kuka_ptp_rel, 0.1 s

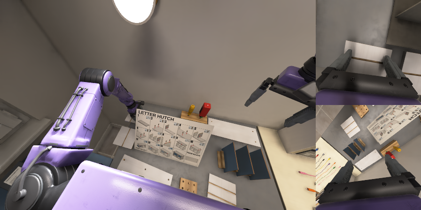R joints 155 61 60 114 79 132 -149, 379 -261 488, 0 0 -100, 50 87 0, 94. L joints 106 8 -7 78 51 -45 57, 527 270 30, -1 -34 -94, -100 2 0, 94. Torso joints 840. Base. Head 14 52. Camera 122 17 749, 60 15 -79, 24 -97 0

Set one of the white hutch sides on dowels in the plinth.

L: PTP_REL {A1 0.36, A2 0.18, A3 0.05, A4 0.90, A5 -0.02, A6 0.56, A7 -0.63}
L: GRIP(94.0)
